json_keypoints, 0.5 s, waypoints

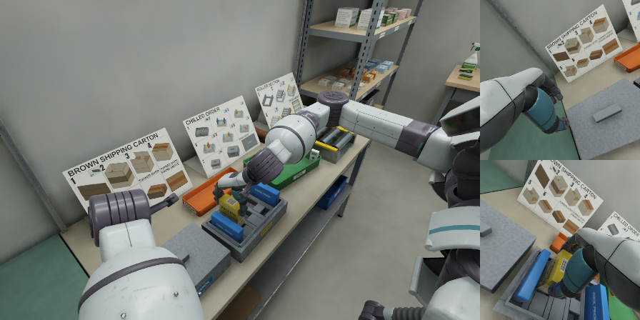R 673 141 1000, -1 -2 -100, 100 -2 -1, 82, tips 22 8 153, 30 110 155, 5 111 154. L 709 499 1125, 0 0 -100, -100 5 0, 48, tips 21 -24 153, 30 -92 155, 6 -92 155. Base. Camera 271 635 1671, 48 -65 -59, -80 -60 1
{"right": {"points": [674.4, 143.0, 1120.4, 622.6, 141.7, 1000.9, 724.3, 139.4, 1000.0], "thumb": [21.7, 8.3, 153.2], "index": [30.0, 110.3, 154.7], "middle": [5.3, 110.5, 154.5]}, "left": {"points": [709.0, 498.7, 1244.9, 674.8, 500.7, 1125.0, 742.3, 497.1, 1124.7], "thumb": [21.4, -24.1, 153.5], "index": [29.5, -92.0, 154.7], "middle": [6.1, -92.3, 154.6]}, "base": [0.0, 0.0, 0.000]}

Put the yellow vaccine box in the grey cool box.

{"right": {"points": [675.0, 136.4, 1108.7, 630.3, 133.9, 989.1, 717.6, 132.0, 988.4], "thumb": [23.8, 47.2, 147.3], "index": [29.7, 83.2, 152.7], "middle": [5.2, 95.7, 153.1]}, "left": {"points": [708.8, 498.4, 1245.1, 674.4, 500.4, 1125.2, 742.4, 496.8, 1125.0], "thumb": [21.4, -24.0, 153.4], "index": [29.5, -92.2, 154.7], "middle": [5.7, -92.3, 154.4]}, "base": [0.0, 0.1, 0.000]}
